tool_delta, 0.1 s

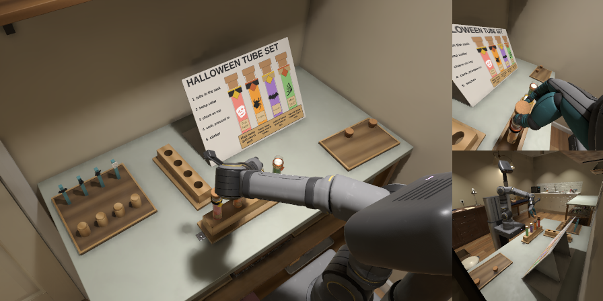R 40 762 616, -28 87 42, 83 -1 56, 14, tips 13 20 104, 12 55 105, 6 38 53. Base. Camera 960, 0 74 67, 100 0 0

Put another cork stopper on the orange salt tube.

R496492507502500499486t501517496i503483494m500500500 B500500500
